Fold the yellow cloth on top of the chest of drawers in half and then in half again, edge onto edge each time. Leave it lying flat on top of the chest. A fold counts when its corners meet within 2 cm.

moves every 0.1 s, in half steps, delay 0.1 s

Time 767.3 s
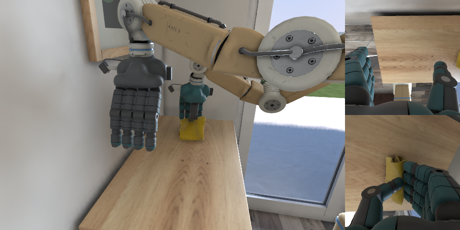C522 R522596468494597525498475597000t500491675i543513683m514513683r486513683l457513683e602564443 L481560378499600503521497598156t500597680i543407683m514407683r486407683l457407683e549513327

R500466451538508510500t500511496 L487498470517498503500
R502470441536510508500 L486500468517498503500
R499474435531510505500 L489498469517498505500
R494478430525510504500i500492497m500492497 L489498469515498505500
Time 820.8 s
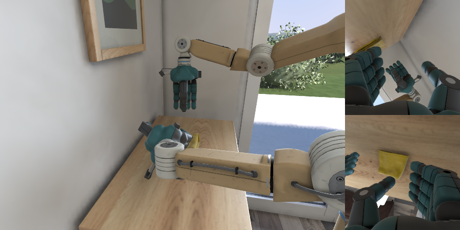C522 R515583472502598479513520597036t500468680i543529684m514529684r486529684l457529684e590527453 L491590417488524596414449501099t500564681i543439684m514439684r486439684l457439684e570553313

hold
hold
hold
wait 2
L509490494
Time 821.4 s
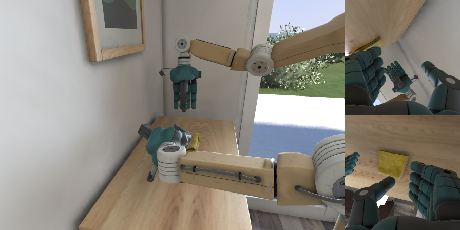C522 R514582472502598479513520597036t500468680i543529684m514529684r486529684l457529684e590527453 L490590416486522597413451498099t500564681i543439684m514439684r486439684l457439684e571554313

L509488492
L509490494
hold
hold
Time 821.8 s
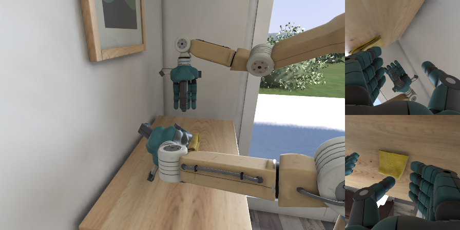C522 R515582472502598479513520597036t500468680i543529684m514529684r486529684l457529684e590527453 L491589416486522597413451498099t500564681i543439684m514439684r486439684l457439684e572555313

R505496495503488504500 L508496488500504500500t500502500i500498500m500498500r500498500l500498500
R505498493505474507500t500499500i500501500m500501500r500501500l500501500 L513498480500508498500t500504500i500496500m500496500r500496500l500496500
R507500491510452512500 L516500465497512494500t500509500i500491500m500491500r500491500l500491500
R508502490513434516500t500498500i500502500m500502500r500502500l500502500 L520500452496516490500t500504500i500497500m500497500r500497500l500497500
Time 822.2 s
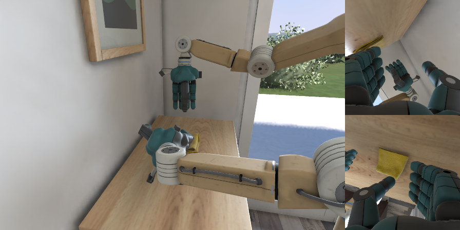C522 R515583472501598482498518598036t500467680i543530684m514530684r486530684l457530684e591529453 L492590414490522597412452502103t500566681i543437684m514437684r486437684l457437684e571554312

R510502488513424518500t500499500i500501500m500501500r500501500l500501500 L521500448496518490500t500508500i500494500m500494500r500494500l500494500
R510504486513420516500t500498500i500501500m500501500r500501500l500501500 L521500448496518490500t500505500
R511504484515418514500t500499500 L523498447494518489500t500510500i500491500m500491500r500491500l500491500
R511504484514418512500t500498500i500501500m500501500r500501500l500501500 L523496445494518489500t500504499i500496499m500496499r500496499l500496499
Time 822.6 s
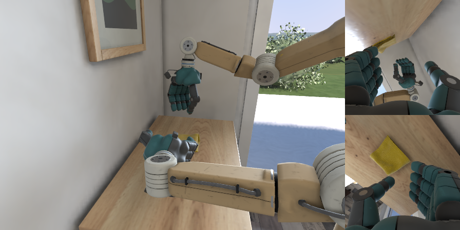C522 R516584470496600492442505582039t500466680i543531684m514531684r486531684l457531684e596536453 L495592403504526596410459514116t500572681i543430684m514430684r486430684l457430684e568554306

R511504482514416510500t500499500 L521494446494518491500t500508499i500493499m500493499r500493499l500493499
R511504480511416506500t500498500i500502500m500502500r500502500l500502500 L521494446496516490500t500505499i500496500m500496500r500496500l500496500
R511506480511416504500t500499500 L521494446496514490500t500510499i500491500m500491500r500491500l500491500
R511506480511418504500t500498500 L520494450494514491500t500503500i500498500m500498500r500498500l500498500
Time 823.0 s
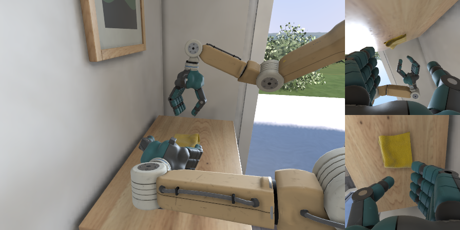C522 R518586466493600497405494531042t500465680i543532684m514532684r486532684l457532684e600543451 L499592392517529594409467527131t500579681i543423683m514423683r486423683l457423683e564552301

R511508480509418503500t500499500 L516492463497510494500t500507500i500495500m500495500r500495500l500495500
R508508478506418501500t500498500i500501500m500501500r500501500l500501500 L512492478499508496500t500503500i500498500m500498500r500498500l500498500
R508508478506418501500t500499500 L510494488t500508500i500492500m500492500r500492500l500492500
R508508478508418501500t500498500i500502500m500502500r500502500l500502500 Lt500511500i500494501m500494501r500494501l500494501
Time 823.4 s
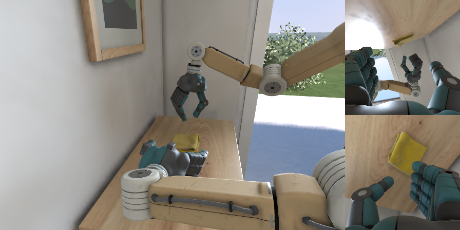C522 R519588463492600499403492477043t500464680i543533684m514533684r486533684l457533684e602547449 L501592386524530592410471533142t500585680i543418683m514418683r486418683l457418683e562550298

R508506478508418501500t500499500
R508506474506418501500t500498500 Li500495500m500495500r500495500l500495500
R506508475506418501500t500499500 Li500495500m500495500r500495500l500495500
R506510477506418501500t500498500i500501500m500501500r500501500l500501500
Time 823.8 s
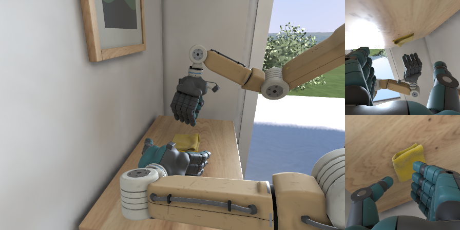C522 R520591458492600498442494419047t500462680i543535684m514535684r486535684l457535684e603550447 L501592385525530592410472534156t500596680i543409684m514409684r486409684l457409684e562550298

R508510476506420501500
R508508476507420503500i500501500m500501500r500501500l500501500
R506508479509420503500
R507508481511420502500t500498500i500501500m500501500r500501500l500501500
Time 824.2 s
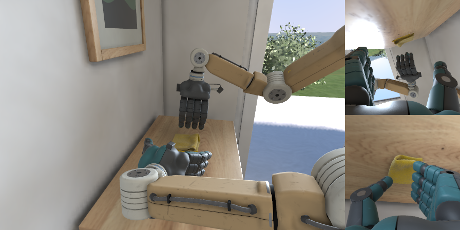C522 R521594453492600498500498400049t500461680i543536684m514536684r486536684l457536684e605553444 L501592385525530592410472534156t500596680i543407684m514407684r486407684l457407684e562550298

R507506481511418502500
R509506480511418502500i500502500m500502500r500502500l500502500
R511510482511420502500
R513516481510420500500t500498500
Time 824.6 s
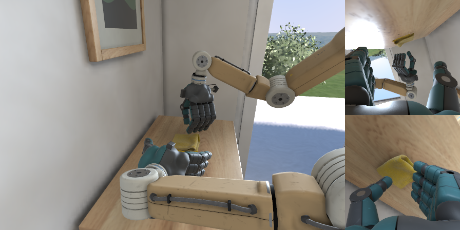C522 R522595450491600500551505414051t500460680i543537684m514537684r486537684l457537684e606556440 L501592385525530592410472534156t500596680i543407684m514407684r486407684l457407684e562550298

R517524479512424498500
R522534476510432496500i500501500m500501500r500501500l500501500
R517550483506458497500 L505496495
R510558490504484497500
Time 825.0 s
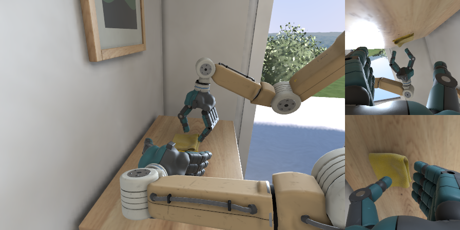C522 R526603446492600503591509460053t500459680i543538684m514538684r486538684l457538684e610561436 L501592385525530592410472534156t500596680i543407684m514407684r486407684l457407684e562550298

R505546495
R504524497
R504508499
R504500497
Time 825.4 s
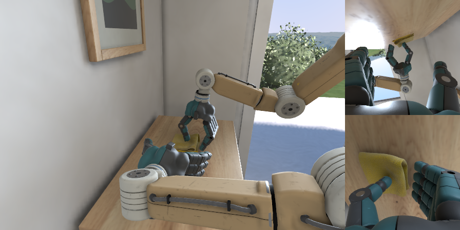C522 R527612445493600503593508463054t500459680i543538684m514538684r486538684l457538684e612564432 L501592385525530592410472534156t500596680i543407684m514407684r486407684l457407684e561550298

R502496498500500502500
hold
Rt500501500i500499500m500499500r500499500l500499500
R500502498500500502500
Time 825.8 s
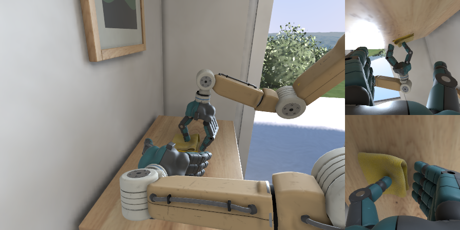C522 R527613445492600503593508463054t500459680i543538684m514538684r486538684l457538684e612564432 L501592385525530592410472534156t500596680i543407684m514407684r486407684l457407684e561550298

R498510498501500504500t500503500i500497500m500497500r500497500l500497500
R500514498i500498499m500498499r500498499l500498499
R498510500503500504500i500497500m500497500r500497500l500497500
R498504500i500499500m500499500r500499500l500499500
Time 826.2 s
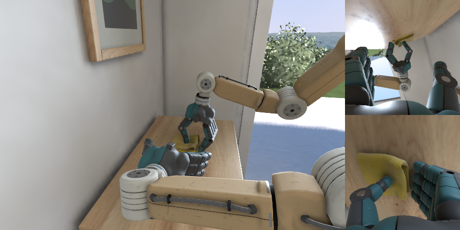C522 R526615446491600503593510463050t500460680i543536684m514536684r486536684l457536684e613565432 L501592385525530592410472534156t500596680i543407684m514407684r486407684l457407684e561550298

R498502498500500502500t500504499i500498500m500498500r500498500l500498500 L506494497
R496500501t500504500i500495500m500495500r500495500l500495500
R496500501500500502500t500504501
R496500501500500500500t500504501i500495500m500495500r500495500l500495500
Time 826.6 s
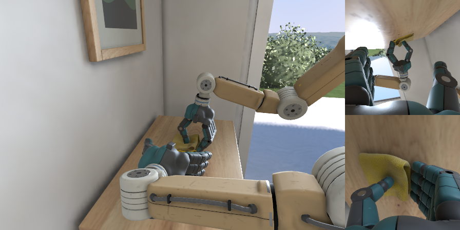C522 R525616446489599504592512464042t500465680i543533684m514533684r486533684l457533684e613565431 L501592385525530592410472534156t500596680i543407684m514407684r486407684l457407684e561549298

R496498501t500504501i500495500m500495500r500495500l500495500
R496498501t500504500i500495500m500495500r500495500l500495500
R496498501500500498500t500504500i500495500m500495500r500495500l500495500
Rt500502500i500499500m500499500r500499500l500499500
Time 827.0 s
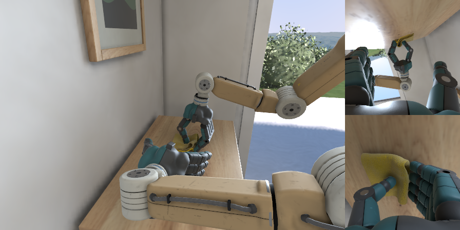C522 R523615447489599505592512464031t500470680i543527684m514527684r486527684l457527684e612564432 L501592385525530592410472534156t500596680i543407684m514407684r486407684l457407684e561549298

Rt500506499i500497499m500497499r500497499l500497499
Rt500510498i500496499m500496499r500496499l500496499
Rt500510497
Ri500496499m500496499r500496499l500496499
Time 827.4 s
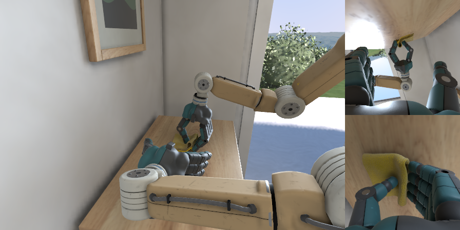C522 R523615447489599505592512464022t500476679i543523683m514523683r486523683l457523683e611564432 L501592385525530592410472534156t500596680i543407684m514407684r486407684l457407684e561549298

Rt500507498i500496499m500496499r500496499l500496499
hold
hold
R504500497500500502500t500503500
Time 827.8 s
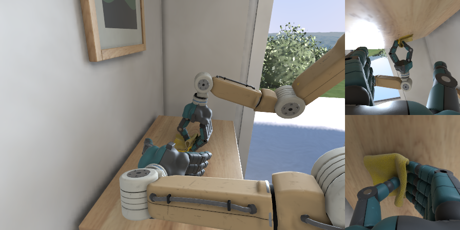C522 R523615447489599505592512464013t500481677i543520682m514520682r486520682l457520682e611564432 L501592385525530592410472534156t500596680i543407684m514407684r486407684l457407684e561550298

R504502497503500506500
R502502498503502508500t500502500
R500500498503502508500
R500500498501500506500m500498500r500498500
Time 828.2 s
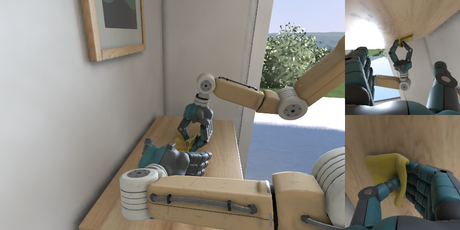C522 R523616447485599506592516463012t500482678i543520682m514520682r486520682l457520682e613565431 L501592385525530592410472534156t500596680i543407684m514407684r486407684l457407684e561550298

R500500498501500504500i500498500l500498500
R500500500
R500498498
hold
